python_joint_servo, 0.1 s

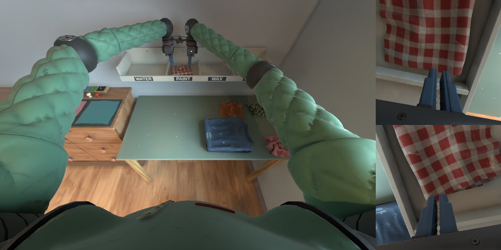R joints 80 10 -69 51 73 -95 -52, 1034 -10 1176, 0 7 -100, 100 0 0, 6. L joints 91 20 -95 56 96 -84 -55, 1036 116 1178, 0 -7 -100, -100 0 0, 7. Torso joints 869. Base. Head 0 52. Camera 147 2 1620, 61 0 -80, 0 -100 0
right.servo_j([1.398, 0.175, -1.211, 0.891, 1.275, -1.660, -0.907])
right.gripper.move(0.006)
left.servo_j([1.590, 0.344, -1.660, 0.970, 1.684, -1.461, -0.952])
left.gripper.move(0.007)
torso.move(0.869)
base.move(0.000, 0.000, 0.000)
head.move(0.000, 0.906)

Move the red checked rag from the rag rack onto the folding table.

right.servo_j([1.396, 0.176, -1.212, 0.895, 1.275, -1.661, -0.914])
right.gripper.move(0.012)
left.servo_j([1.589, 0.354, -1.660, 0.993, 1.677, -1.451, -0.930])
left.gripper.move(0.012)
